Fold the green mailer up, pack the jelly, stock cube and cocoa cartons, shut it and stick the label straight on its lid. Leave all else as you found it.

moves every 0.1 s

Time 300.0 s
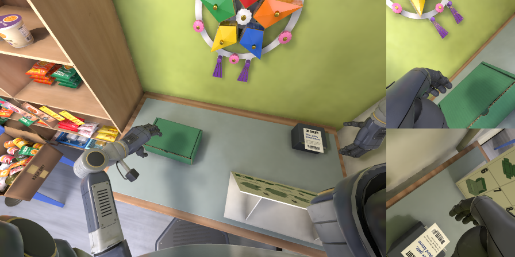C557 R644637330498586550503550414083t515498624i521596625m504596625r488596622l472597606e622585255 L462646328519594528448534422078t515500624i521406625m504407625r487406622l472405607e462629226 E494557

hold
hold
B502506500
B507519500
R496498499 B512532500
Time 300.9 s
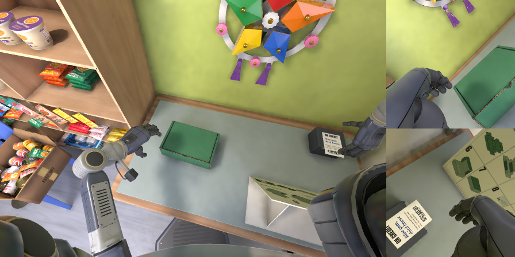C557 R645636329499586550503550414083t515498624i521596625m504596625r488596622l472597606e625585254 L463646327519594528448534421078t515500624i521406625m504407625r487406622l472405607e465629226 E494557

hold
hold
hold
hold
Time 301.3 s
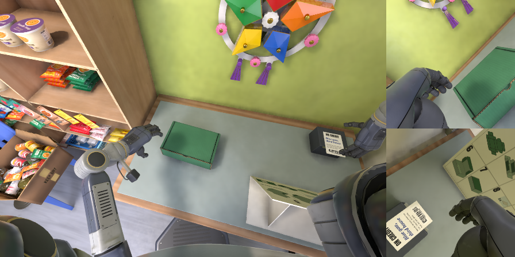C557 R644638330498586551502551414083t515498624i521596625m504596625r488596622l472597606e620585255 L461645328518594528448534422078t515500624i521406625m504407625r487406622l472405607e460629227 E494557

hold
hold
hold
hold
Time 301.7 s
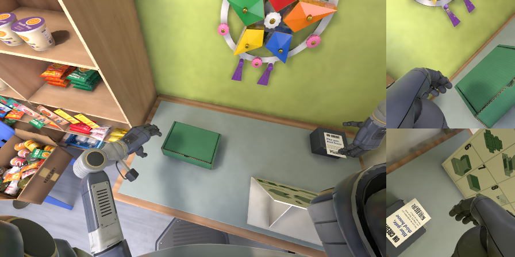C557 R644636330498586550503550414083t515498624i521596625m504596625r488596622l472597606e623585255 L462646328519594528448534421078t515500624i521406625m504407625r487406622l472405607e463629226 E494557

hold
hold
Rt500499500i500501500m500498500
Rt500497500i498504500m500480495r500489499l500497501
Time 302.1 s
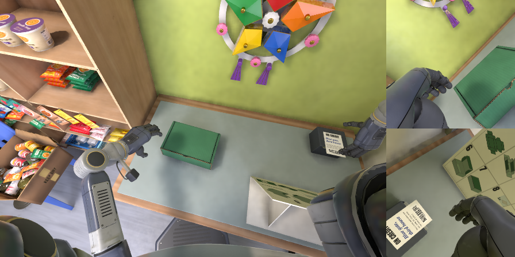C557 R644637330498586550503550414083t515497624i521596625m504595625r488596622l472597606e621585255 L462646328519594528448534422078t515500624i521406625m504407625r487406622l472405607e461629226 E494557

Rt500494499i496507499m501460480r500465490l502475504
Rt500492499i495507498m502457462r501450466l507448489
Rt500493499i496505499m502472461r502459453l507448461
Rm501489475r502483459l503472455
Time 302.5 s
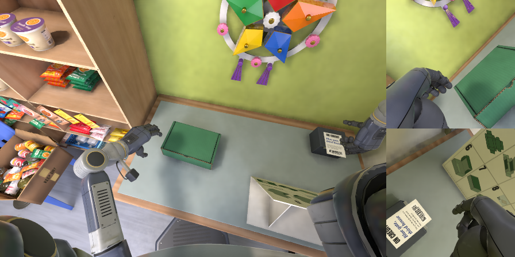C557 R644637330498586550503550414072t515489623i516605624m506547588r489543588l478543593e622585255 L462646328519594528448534422078t515500624i521406625m504407625r487406622l472405607e462629226 E494557

R499499499r501497479l500495469
Rm500499494l500501490
Rr500500498l501500498
Rm500500497r500500499l501500498
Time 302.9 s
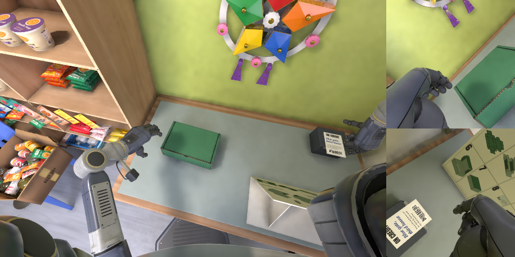C557 R644637330498586550503550414072t515488623i515605624m506544576r490540567l479538563e622585255 L462646328519594528448534422078t515500624i521406625m504407625r487406622l472405607e462629226 E494557

hold
hold
Rl500501499
hold
hold
Rl500500499
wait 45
R501501498499501500500t500503501i500497501
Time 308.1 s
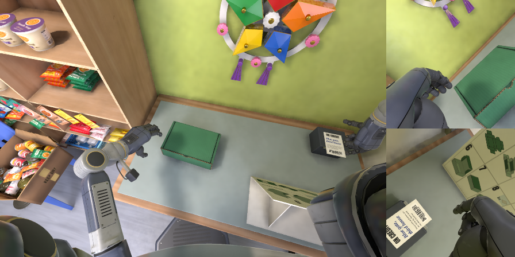C557 R644637330498586550502550414072t515488623i515605624m506544575r490540566l479539560e622585255 L462646328519594528448534422078t515500624i521406625m504407625r487406622l472405607e462629226 E494557

R504504498498503500500t500504501i500490502
R507508498496506500500t500508502i500492502
R509511498495507501500t500508502i500488502m500500499r500500499l500500499
R510512498494508501500t500503500i500497500l501500500
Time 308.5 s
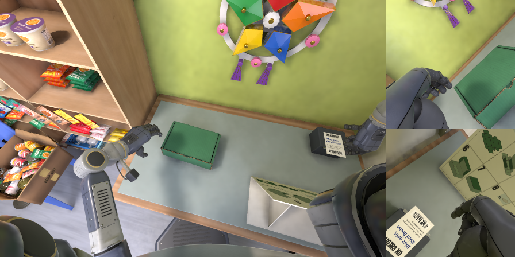C557 R648641329501590544494544411057t515496625i515593626m506544574r490540566l478539559e621585259 L462646328519594528448534422078t515500624i521406625m504407625r487406622l472405607e462629226 E494557

R511513498494509500500t500509499i500491499
R511513498494509500500t500508499i500493499
R511513497494509500500t500510499i500490499m500500501
R511512497494508500500t500512500i500488500
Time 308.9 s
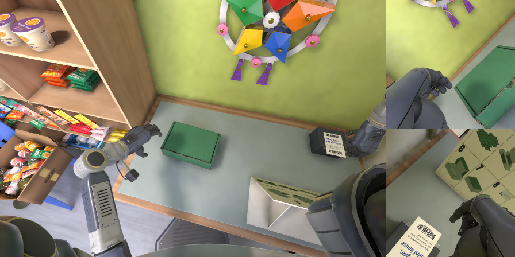C557 R654648328506593535481536408041t515507624i515582625m506544574r490540566l479539559e620585267 L462646328519594528448534422078t515500624i521406625m504407625r487406622l472405607e462629226 E494557

R510512498495507500500t500512500i500488500
R507512498496505500500t500511500i500490500
R503514498498503500500t500510500i500495500
R500520498t500501500i500496500m500500499
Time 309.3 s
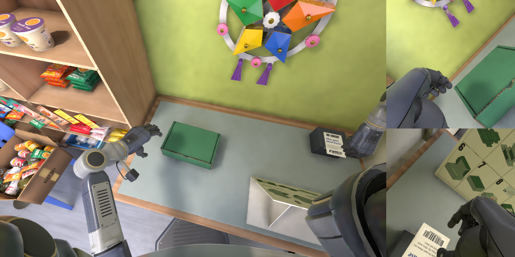C557 R657655328508595530475531408022t515520624i515571625m506544575r490540566l479539559e618585274 L462646327519594528448534422078t515500624i521406625m504407625r487406622l472405607e462629226 E494557

R499526498t501511498i502485497m500500497r500500498l500501498
R499526498t500503500i500499500m501500500r500500501l500501500
R499523499t500511498i500491498m500500499r500500499l500500499
R499519500t499498501i498507501m500500502r500500501l500500501
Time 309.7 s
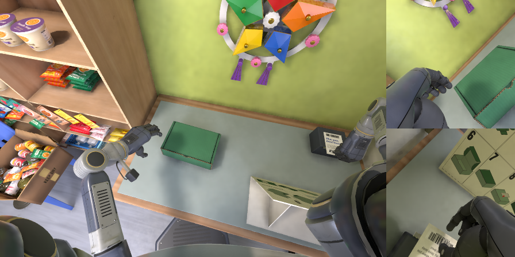C557 R656666327508595530475531408010t515528623i516563624m506544573r490540565l479539559e615589278 L462646328519594528448534422078t515500624i521406625m504407625r487406622l472405607e462629226 E494557

R499515500
R500509503501500499500l500500501
R501503506
R501502508501500499500
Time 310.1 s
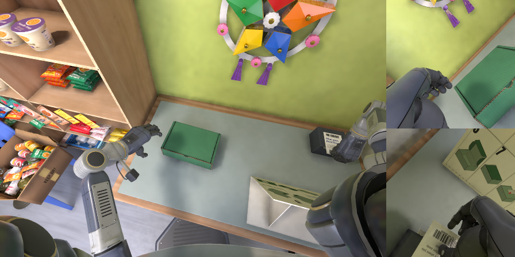C557 R658669330509595531475532409017t515525624i515570625m506544575r490540566l479539559e613589282 L462646328519594528448534422078t515500624i521406625m504407625r487406622l472405607e462629227 E494557

R501502510t500501500i500498500
R501501507t501507499i501494499m500500499
R500501504t502518496i503483496m500500497r500500497l500500498
R499499499t503528490i504474490l501500497
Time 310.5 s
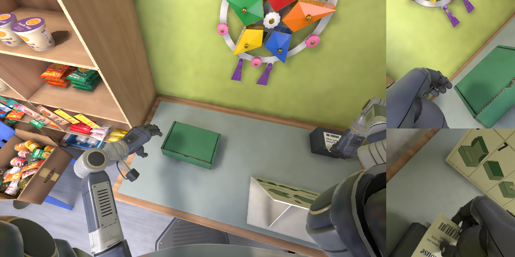C557 R658669333510594532476533409003t515533623i517557623m506544573r490540564l478539558e611587287 L462646328519594528448534422078t515500624i521406625m504407625r487406622l472405607e462629226 E494557

R498498495t504530488i504475489m500500497r500500497
R498496495t502521492i502486494m500500497r500500497l501501498
R498494496t502516495i502490497m500500497l500500498
R498492497t501510497i501494498m500500497r500500497l500500498
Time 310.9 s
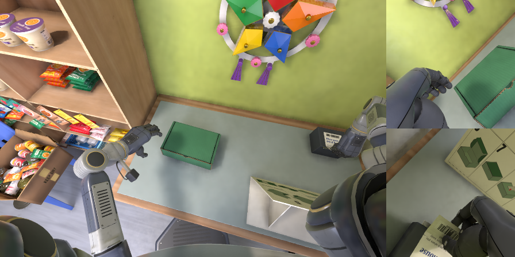C557 R658667332509594532476533409000t516540622i517553622m506544569r490540561l479540555e612588285 L462646327519594528448534422078t515500624i521406625m504407625r487406622l472405607e461629226 E494557

R499491497t501514495i502489496m500500497l500500498
R499493497t501515495i502487495m500500497r500501498l500501498
Rt501515494i502487494
Rt503517493i503485493l500501499
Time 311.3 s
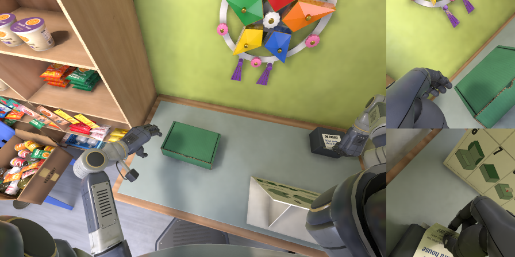C557 R658666332509595531476533409000t515542622i517552622m507544566r490541559l478541553e613587285 L462646327519594528448534422078t515500624i521406625m504407625r487406622l472405607e462629226 E494557

R499498500t503518492i503484492r500501499
R499494501t503519492i504483492m500501499
R499489502t503520491i504482491
R500487502t503521490i504480490r499501499l500500499e503491505
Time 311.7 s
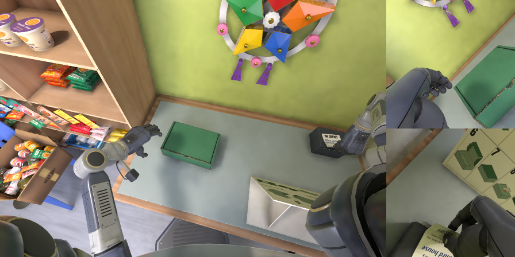C557 R658663333509595531476533409000t515542622i517552622m507545565r490542558l478541553e613586284 L462646327519594528448534422078t515500624i521406625m504407625r487406622l472405607e462629226 E494557

R500486502t503522490i504479489m500500499
R501484504t504523489i505478488
R501482506t504525488i505477487m500500499r500500499
R501482508501500500500t504526487i505476486m500500499
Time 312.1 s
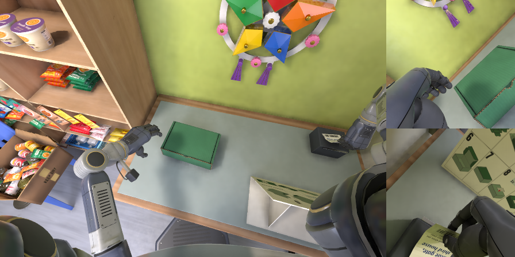C557 R659656336509594531476533409000t515542622i517551623m507545564r490542557l478541552e614582286 L462646327519594528448534422078t515500624i521406625m504407625r487406622l472405607e462629226 E494557

R501481509503500500500
R501481509503500499500
R502482510503500499500
R503482511503500499500
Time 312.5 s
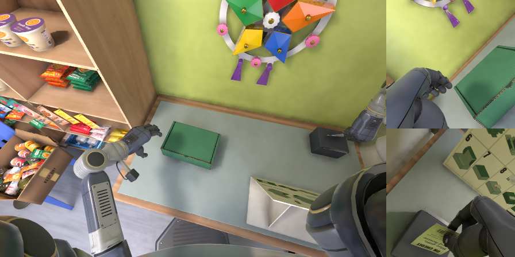C557 R660649341510593536476537410000t515542622i517551623m507545563r490542557l478541552e614579288 L462646327519594528448534422078t515500624i521406625m504407625r487406622l472405607e462629226 E494557

R502482512503500499500
R502481510503500499500
R501480507503500499500
R500478502
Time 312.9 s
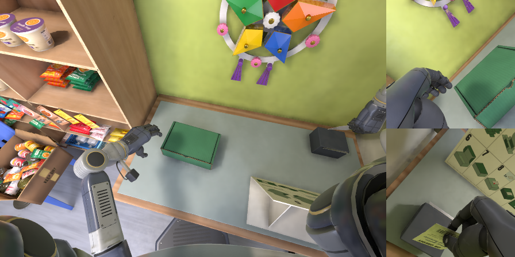C557 R662640345511591539476541412000t515542622i517551623m507545563r490542557l478541552e614574290 L462646327519594528448534422078t515500624i521406625m504407625r487406622l472405607e462629226 E494557

R498479499501499500500
R489486498501494500500
R477494498501487500500e512506477
R465497497500479500500
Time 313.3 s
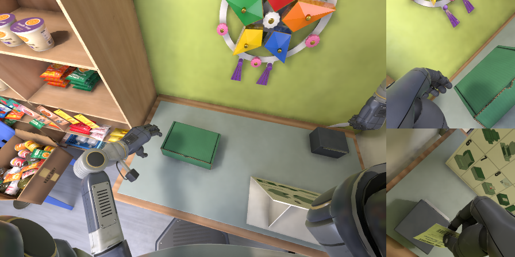C557 R655635345506591541489542410000t515543622i517551623m507545563r490542557l478541552e618574283 L462646327519594528448534422078t515500624i521406625m504407625r487406622l472405607e462629226 E494557

R454497496500474500500
R449497497500471501500
R447497497500470501500e503508484
R447497498500470500500e502505488
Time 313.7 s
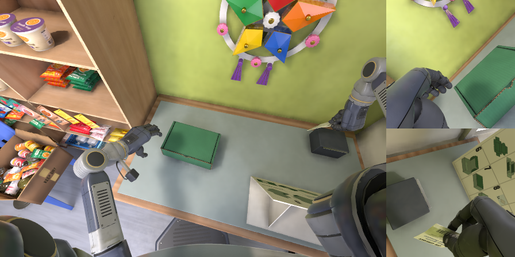C557 R632634344488591540528542414000t515543622i517551623m507545563r490542557l478541552e621580273 L462646328519594528448534422078t515500624i521406625m504407625r487406622l472405607e462629226 E494557

R447498498500470500500e500506493
R448498499500471501500e499504498
R448499499500472501500t505525488m500500499r500501499l500501499e499502502
R447499498500472501500e498502505
